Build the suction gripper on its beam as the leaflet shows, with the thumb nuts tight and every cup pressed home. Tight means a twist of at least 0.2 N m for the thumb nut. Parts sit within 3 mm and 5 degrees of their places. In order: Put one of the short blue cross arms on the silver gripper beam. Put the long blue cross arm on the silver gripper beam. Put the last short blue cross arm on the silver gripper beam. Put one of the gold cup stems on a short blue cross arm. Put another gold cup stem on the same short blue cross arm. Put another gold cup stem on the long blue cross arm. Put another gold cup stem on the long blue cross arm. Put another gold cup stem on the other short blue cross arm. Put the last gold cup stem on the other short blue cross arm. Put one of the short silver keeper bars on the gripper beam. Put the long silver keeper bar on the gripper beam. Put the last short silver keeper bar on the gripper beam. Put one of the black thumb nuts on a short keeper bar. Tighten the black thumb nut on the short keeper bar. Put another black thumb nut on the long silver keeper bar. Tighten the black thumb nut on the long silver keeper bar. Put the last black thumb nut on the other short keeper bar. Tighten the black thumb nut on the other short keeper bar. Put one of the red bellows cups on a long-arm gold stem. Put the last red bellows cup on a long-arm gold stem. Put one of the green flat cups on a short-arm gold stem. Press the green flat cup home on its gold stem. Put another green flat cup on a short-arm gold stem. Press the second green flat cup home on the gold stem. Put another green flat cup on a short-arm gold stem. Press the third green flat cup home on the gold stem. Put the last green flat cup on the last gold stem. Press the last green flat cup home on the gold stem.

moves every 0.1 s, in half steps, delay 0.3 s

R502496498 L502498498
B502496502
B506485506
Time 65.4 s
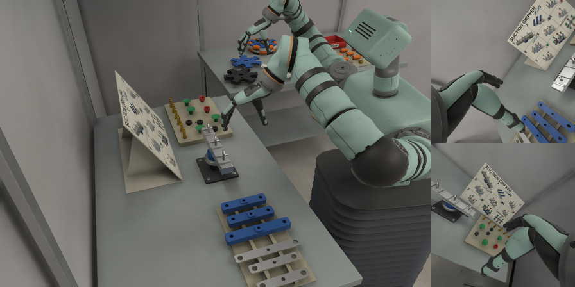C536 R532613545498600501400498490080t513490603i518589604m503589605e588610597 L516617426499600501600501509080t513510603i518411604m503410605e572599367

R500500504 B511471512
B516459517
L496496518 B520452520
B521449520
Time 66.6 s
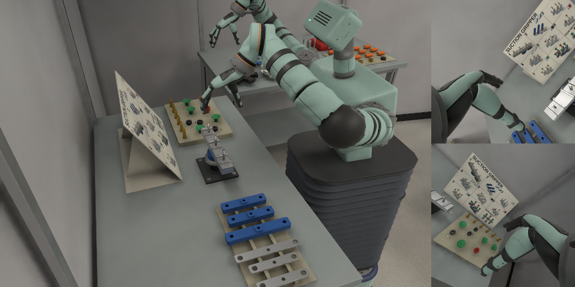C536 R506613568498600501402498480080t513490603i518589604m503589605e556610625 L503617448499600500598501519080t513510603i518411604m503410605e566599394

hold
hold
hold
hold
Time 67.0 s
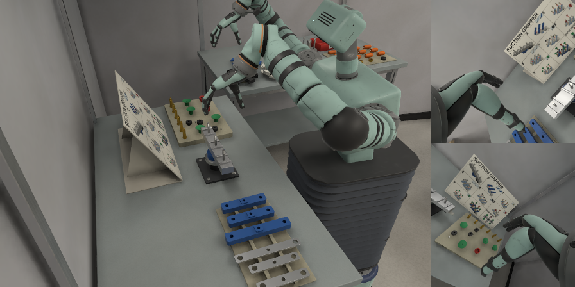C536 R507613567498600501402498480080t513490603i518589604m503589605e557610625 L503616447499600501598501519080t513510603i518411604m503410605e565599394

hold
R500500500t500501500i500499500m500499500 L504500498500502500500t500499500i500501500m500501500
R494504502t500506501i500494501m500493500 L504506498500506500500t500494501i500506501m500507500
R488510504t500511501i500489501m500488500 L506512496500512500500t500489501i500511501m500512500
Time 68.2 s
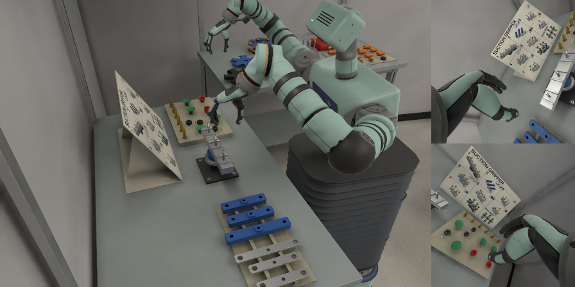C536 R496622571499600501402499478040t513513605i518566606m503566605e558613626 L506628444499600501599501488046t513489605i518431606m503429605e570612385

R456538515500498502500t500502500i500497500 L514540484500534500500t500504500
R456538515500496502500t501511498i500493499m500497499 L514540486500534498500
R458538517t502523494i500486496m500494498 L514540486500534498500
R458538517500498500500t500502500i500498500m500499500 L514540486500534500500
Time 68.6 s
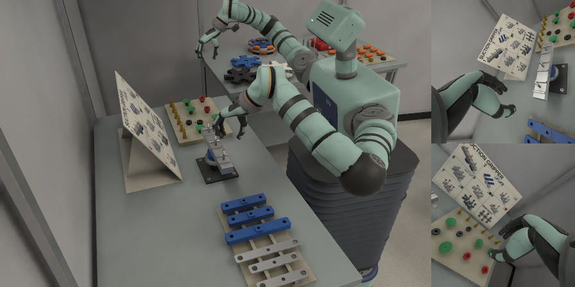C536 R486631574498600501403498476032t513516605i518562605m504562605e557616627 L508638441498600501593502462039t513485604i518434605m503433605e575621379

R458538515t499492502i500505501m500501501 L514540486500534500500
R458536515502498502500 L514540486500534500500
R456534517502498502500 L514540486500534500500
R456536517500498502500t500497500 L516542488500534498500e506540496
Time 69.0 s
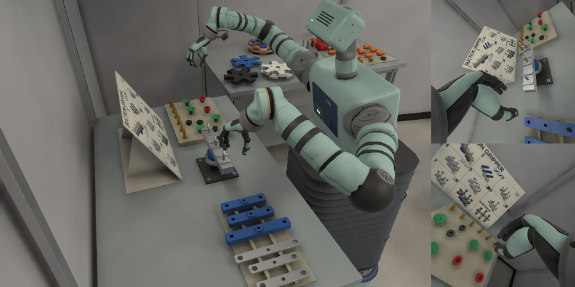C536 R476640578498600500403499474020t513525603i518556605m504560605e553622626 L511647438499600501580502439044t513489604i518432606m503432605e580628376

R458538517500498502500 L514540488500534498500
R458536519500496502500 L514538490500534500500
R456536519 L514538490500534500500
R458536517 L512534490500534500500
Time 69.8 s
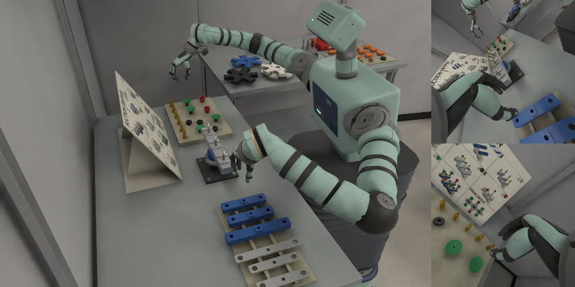C536 R457656585498600500404498471030t513518604i518560605m504561605e544633623 L515664434500600502541502409044t513489604i518432606m503432605e583641374

R470524511500498502500 L508548496500502500500
R476518509 L506544498
R482512506 L502538500
R488506504 L502528500
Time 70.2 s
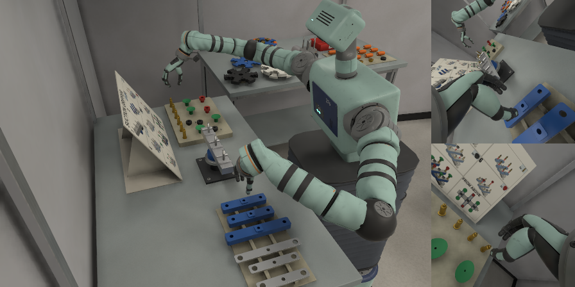C536 R448664589498600500405499469030t513518604i518560605m504561605e539639618 L517674432500600502531501405044t513489604i518432606m503432605e584646374

R494504502 L502518502
hold
R502498500 L504500500
R502496500
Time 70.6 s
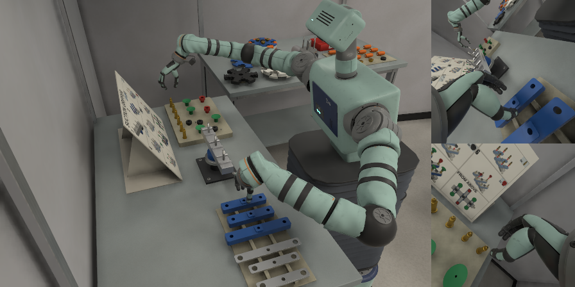C536 R444667590498600500405498469030t513518604i518560605m504561605e536642616 L517682432500600502531502405044t513489604i518432606m503432605e586651375

R502496500500498500500
hold
hold
hold
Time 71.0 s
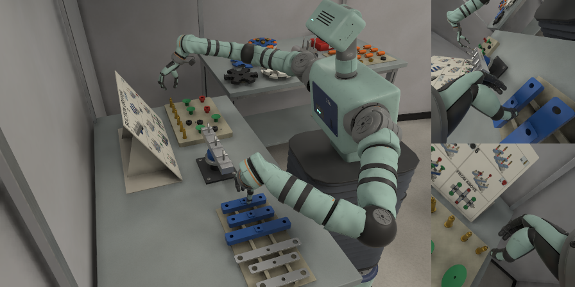C536 R443668590498600500405498468030t513518604i518560605m504561605e535642615 L517683433500600502531501405044t513489604i518432606m503432605e586652375

hold
R504494500 L502496500
R506492500 L504494500
hold
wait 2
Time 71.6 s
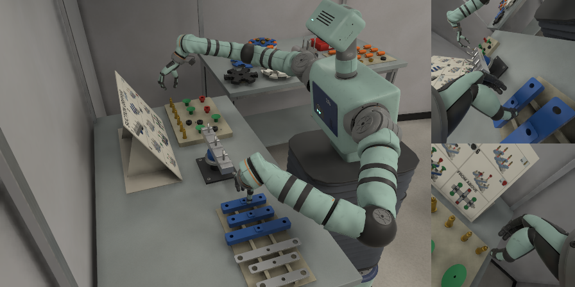C536 R444667590498600501405498468030t513518604i518560605m504561605e535642615 L517683433500600502531501405044t513489604i518432606m503432605e586652375

L502504500
L502512498
L502520498
L502526498
L500522498
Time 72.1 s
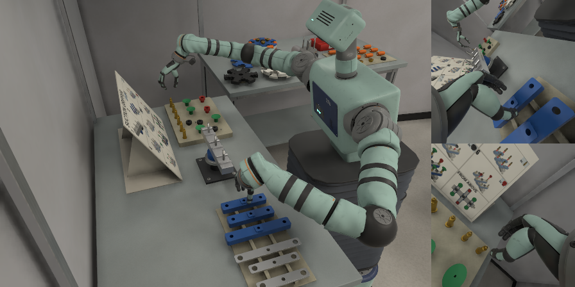C536 R444667590498600501405498468030t513518604i518560605m504561605e535642615 L517684433500600502531501405044t513489604i518432606m503432605e586652375

L500514498
L500506498
L502500498
hold
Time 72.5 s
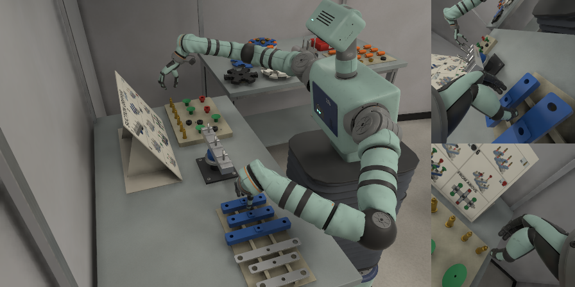C536 R444667590498600501405498468030t513518604i518560605m504561605e535642615 L517689432500600502531502405044t513489604i518432606m503432605e587655375

hold
Lt500497500i500503500m500503500
Lt500495500i500505500m500505500
Lt500495500i500505500m500505500
Lt500495500i500506500m500505500
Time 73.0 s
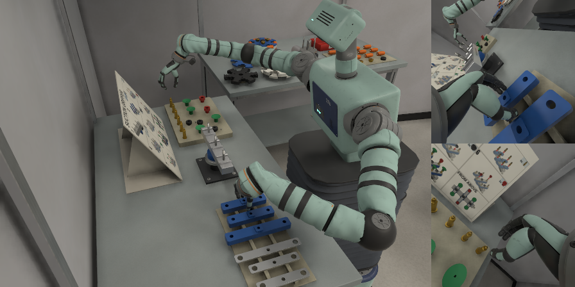C536 R444667590498600501405498468030t513518604i518560605m504561605e536642615 L517690432500600502531501405043t513489604i518433606m503432605e587655375

Lt500496500i500506500m500505500
Lt500496500i500506500m500505500
L502498500t500496500i500500499m500505500
Lt500501500m500505500
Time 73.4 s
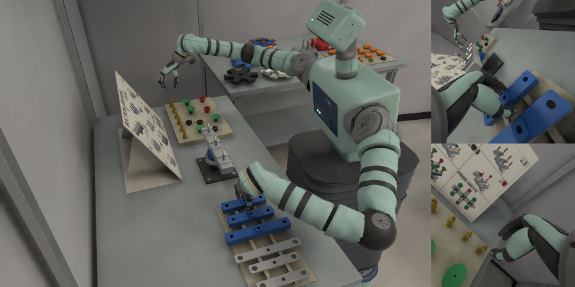C536 R444667590498600500405498468030t513518604i518560605m504561605e535642615 L517690432500600502531501405031t513483604i518439606m504439605e587655375

Lt500495499i500506499m500502499
Lt501484496i500513498m500504498
Lt502474492i499518495m500507497
Lt502473491i499517494m500508497
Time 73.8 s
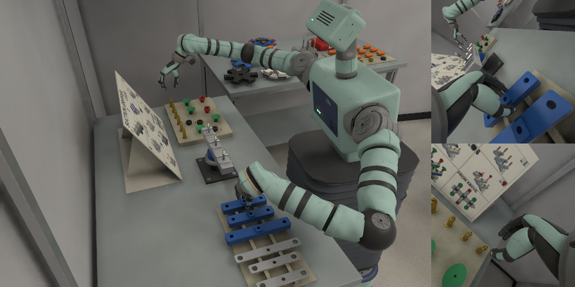C536 R444667590498600500405498468030t513518604i518560605m504561605e535642615 L517690432500600502531501405028t513482605i518441605m503442606e587655375

Li499518494m500509497
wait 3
L502490500
L502480500
L502462500
L502446500
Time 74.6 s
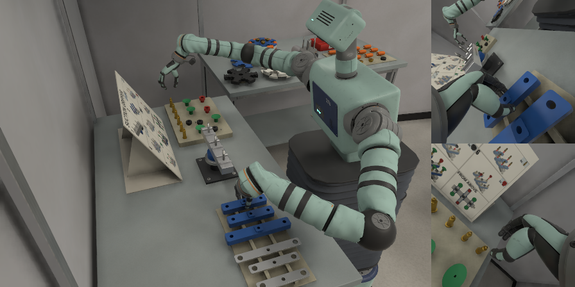C536 R444667590498600501405498468030t513518604i518560605m504561605e535642615 L517690432500600502531501405024t513480604i518443605m503443605e587655375

L502428500
L502416500
L502410498
L500410500
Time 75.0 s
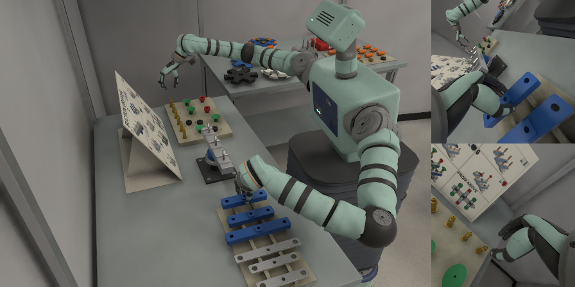C536 R444667590498600501405498468030t513518604i518560605m504561605e536642615 L517683432500600501531501405024t513480604i518443605m503443605e586651374

L496412510
L493416524
L485432548
L476452571
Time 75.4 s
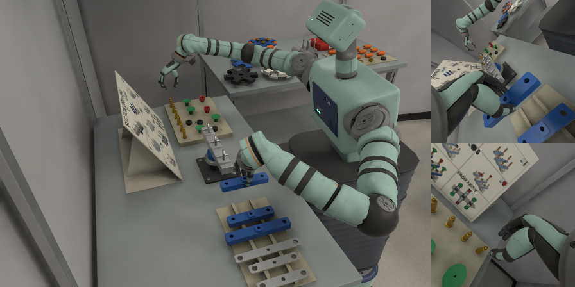C536 R444667590498600501405498468030t513518604i518560605m504561605e536642615 L517664432500600501531501405024t513480604i518443605m503443605e583641374

L468474583
L466490589
L468496593
L468496593
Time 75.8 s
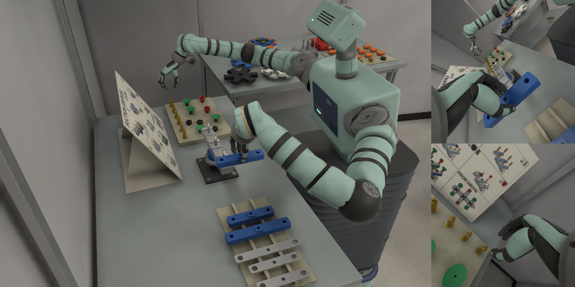C536 R444667590498600501405498468030t513518604i518560605m504561605e536642615 L512649444501600501531501405024t513480604i518444605m503443605e568634382

L468494593
L468494593e436504570
L468496593
L468496593
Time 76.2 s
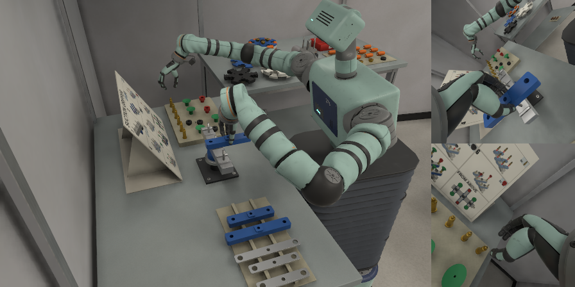C536 R444667590498600501405498468030t513518604i518560605m504561605e536642615 L505649462501600501531501405024t513480604i518444605m503443605e557634391

L466494591
L468498589
L472502579
L478510563
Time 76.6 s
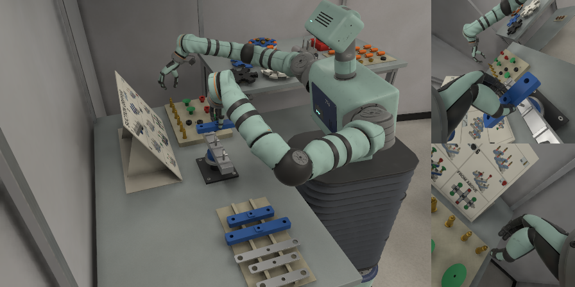C536 R444667590498600501405498468030t513518604i518560605m504561605e535642616 L497648483501600501531500405024t513480604i518444605m503443605e544633407

L487520536
L494528514
L498526502
L502518500
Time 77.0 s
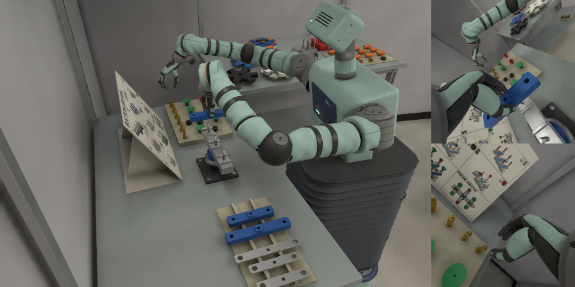C536 R444667591498600500405498468030t513518604i518560605m504561605e536642616 L490650502501600501531501405024t513480604i518444605m503443605e536632424

L504508498
hold
hold
hold
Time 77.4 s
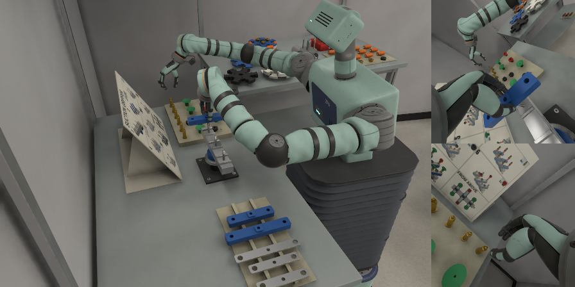C536 R444667590498600501405498468030t513518604i518560605m504561605e536642616 L489655503500600501531501405024t513480604i518444605m503443605e536635424

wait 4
Lt503473490i499519493m501508497
hold
hold
L504498498500498500500
L504500498502498498500
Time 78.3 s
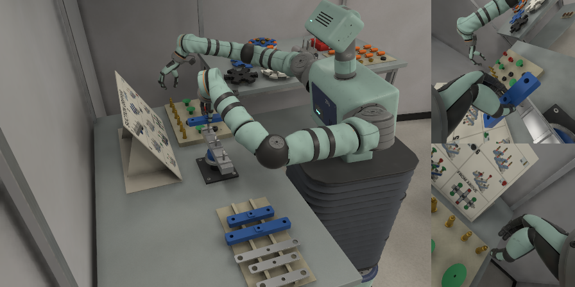C536 R444667590498600500405498468030t513518604i518560605m504561605e536642616 L489656502500600502531501405024t513480604i517444605m503443605e536636424

L504502498
L504502498
hold
hold
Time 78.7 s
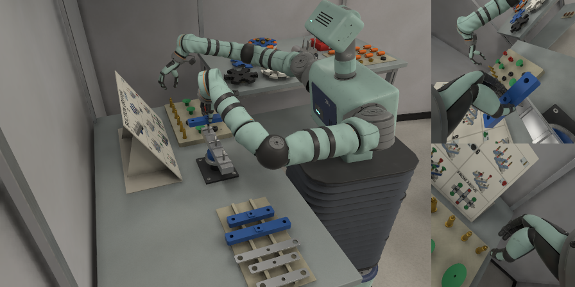C536 R444667590498600500405498468030t513518604i518560605m504561605e536642616 L489657502501600502532502405024t513480604i517443605m504443605e536636423

hold
L504496500500500498500
L504500502
L502502500
L502504498
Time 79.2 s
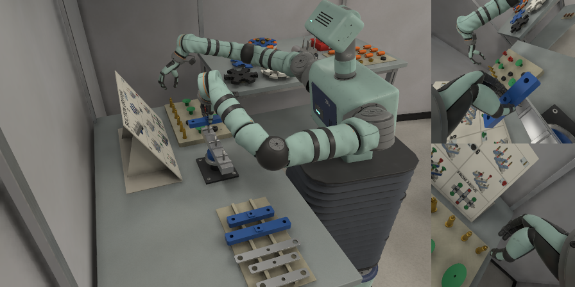C536 R444667590498600500405498468030t513518604i518560605m504561605e536642616 L489657502501600502532502405024t513480604i517443605m504443605e536637423

L504504498
L504502498
hold
hold
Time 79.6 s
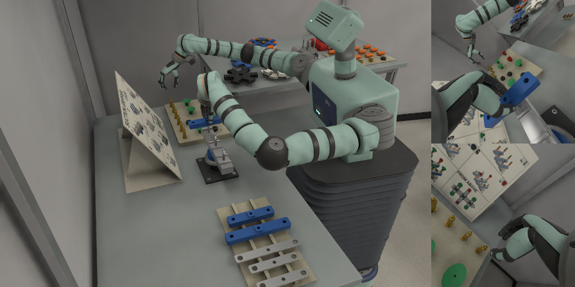C536 R444667590498600500405498468030t513518604i518560605m504561605e536642616 L489659503502600502532501405024t513480604i517443605m504443605e536638424

hold
L504500498
L504506498
L504510500
L502512500500502502500
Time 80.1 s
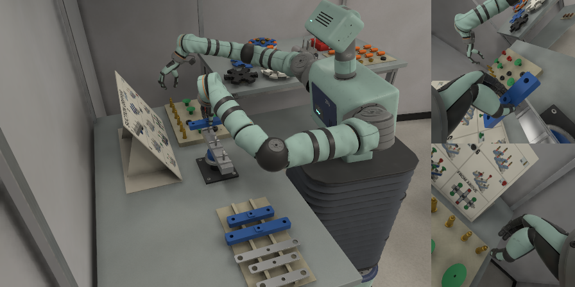C536 R444667590498600500405498468030t513518604i518560605m504561605e536642616 L489659503502600502532501405024t513480604i517443605m504443605e536638423

L502512500
L504512500t503474491m500507498
L504514498
L504512498
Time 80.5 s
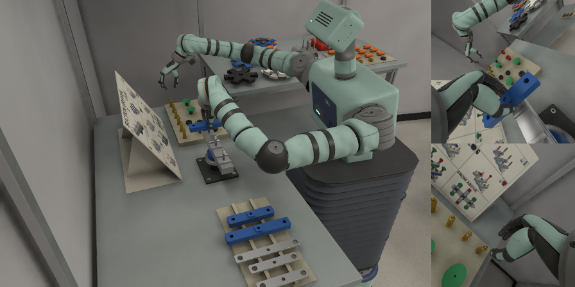C536 R444667590498600500405498468030t513518604i518560605m504561605e536642616 L489662503502600502531501405024t513480604i517443605m504443605e536640423

L504508498
L502506498
hold
hold
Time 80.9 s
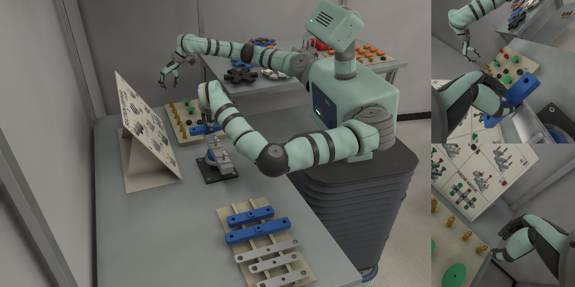C536 R444667590498600500405498468030t513518604i518560605m504561605e536642616 L489666503502600502531502405024t513480604i517443605m503443605e537643423

L504496498
hold
Lt502480494i500515495m500506498
Lt501493499i500505499m500502500
Lt500501500i500499500m500499500
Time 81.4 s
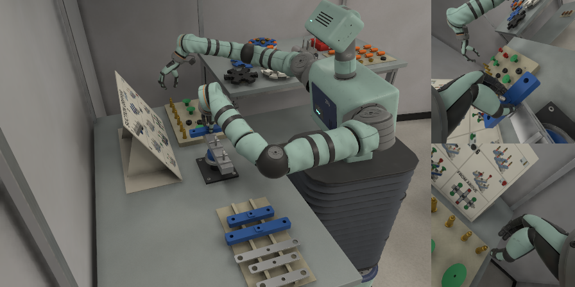C536 R444667590498600500405498468030t513518604i518560605m504561605e536642616 L489668503502600502531502405025t513480604i517443605m503443605e537643423

Lt500501500
Lt500501500i500498500m500498500
Lt500501500i500498500m500497500
Lt500505500i500495500m500494500
Lt500508500i500492500m500492500
Lt500506500m500495500
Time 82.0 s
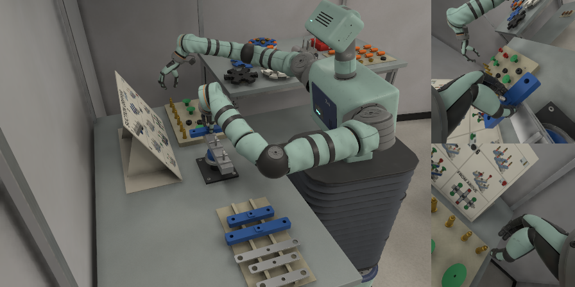C536 R444667590498600500405498468030t513518604i518560605m504561605e536642616 L489667503502600502531502405029t513483605i517441605m503441606e537643423

Lt500502500
Li501499500
hold
hold
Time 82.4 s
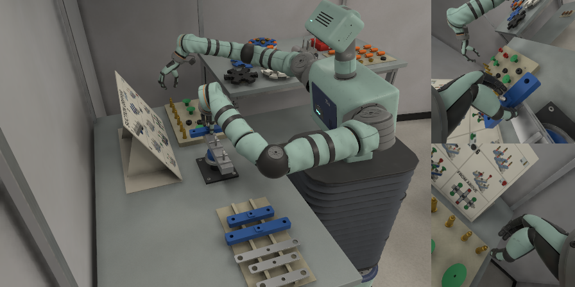C536 R444667590498600500405498468030t513518604i518560605m504561605e535642616 L489667503502600502531502405043t512489605i517434605m503433606e537643423

hold
L502490500
L502482500
L504466500
L504452498
L506440492
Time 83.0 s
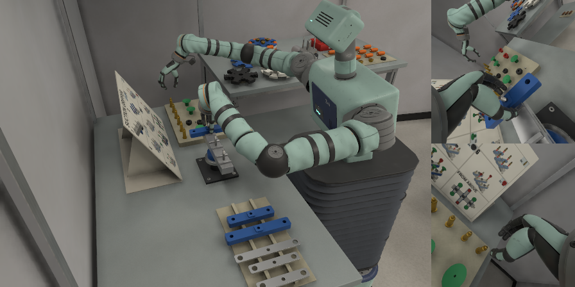C536 R444667590498600500405498468030t513518604i518560605m504561605e535642616 L489666503502600502531502405043t513489605i518433606m503433606e537642423

L510432482
L519446455
L530468429
L536486411
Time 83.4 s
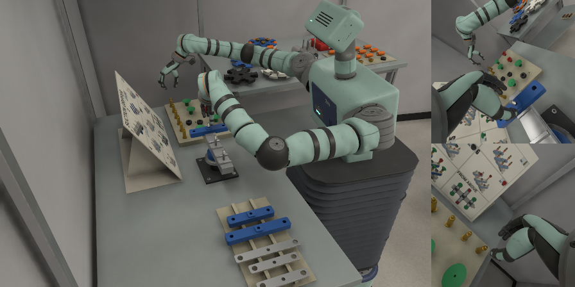C536 R444667590498600500405498468030t513518604i518560605m504561605e536642616 L490656502501600502531502405043t513489605i518433606m503433606e536637423

L536500405
L536504407
L536504409
L534504409498500500500
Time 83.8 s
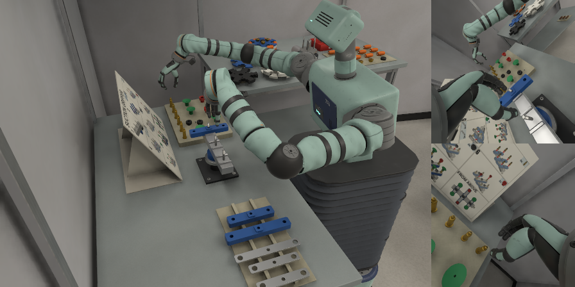C536 R444667590498600500405498468030t513518604i518560605m504561605e535642616 L496650486501600503531502405043t513489605i518433606m503433606e541633411

L534506407
L534506407
L536506405e561512448
L536508405
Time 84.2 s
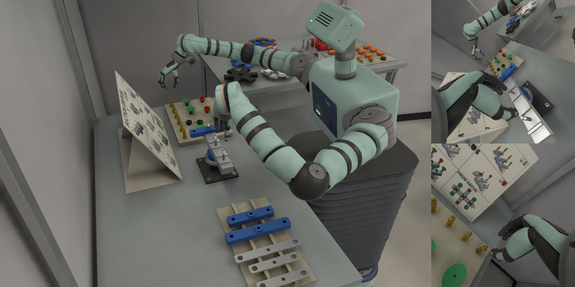C536 R444667590498600500405498468030t513518604i518560605m504561605e536642616 L504652464500600502531502405043t512489605i518433606m503433606e556636391

L534508405
L536510405
L538508405
L538508405
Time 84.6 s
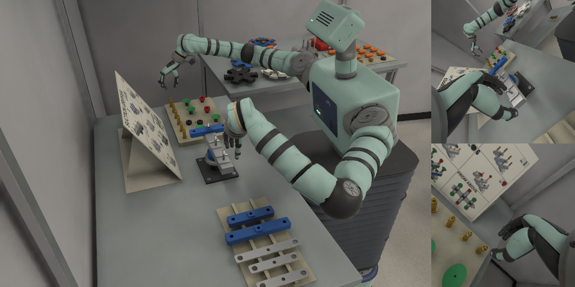C536 R444667590498600500405498468030t513518604i518560605m504561605e536642616 L511653443500600502531502405043t512489605i518433606m503433606e571637380

L538510405
L536514409
L534522415
L530540429
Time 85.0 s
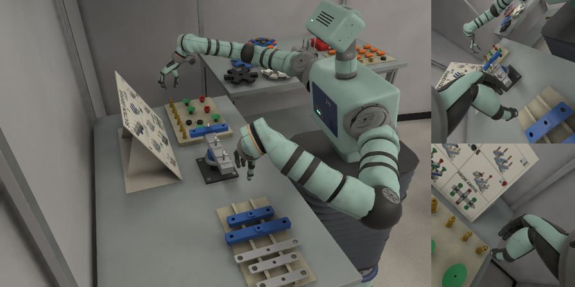C536 R444667590498600500405498468030t513518604i518560605m504561605e535642616 L517655425500600502531502405043t512489605i518433606m503433606e584636374

L525556445
L515566468
L508570486
L504566496
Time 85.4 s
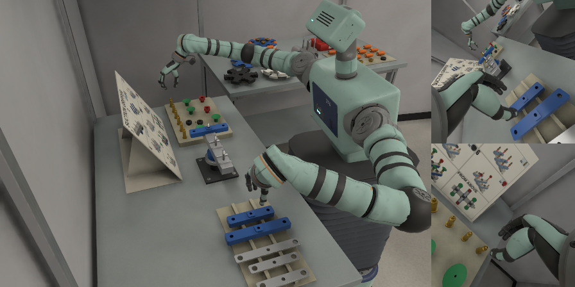C536 R444667590498600500405498468030t513518604i518560605m504561605e535642615 L524662409500600502531502405043t512489605i518433606m503433606e598634370

L502558502
L502546502
L504538500
L504532500
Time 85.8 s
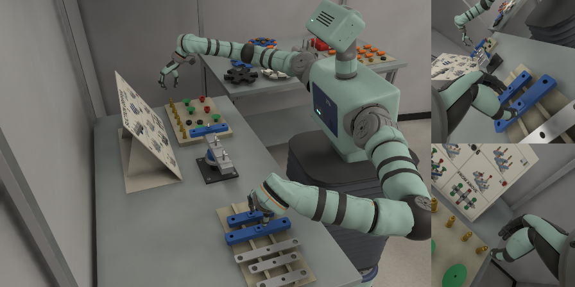C536 R444667590498600501405498468030t513518604i518560605m504561605e535642615 L525679406501600502531502405043t512489605i518433606m503433606e602641370

L504528502
L502522500
L502516500
hold
